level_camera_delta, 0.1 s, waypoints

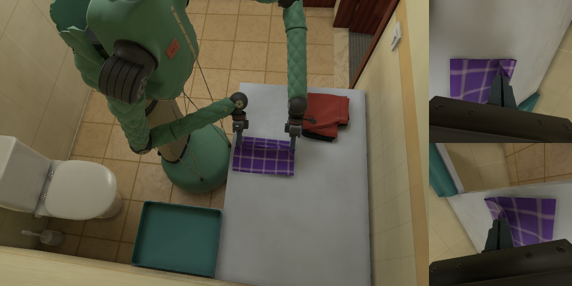R -43 1473 613, -3 72 -69, 13 69 72, 2. L 208 1472 577, -10 73 -68, -11 -68 -72, 2. Base. Camera 1547, -10 92 38, 99 11 0

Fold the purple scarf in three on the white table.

R501530518492502503498 L503529519491500501498 B500501500
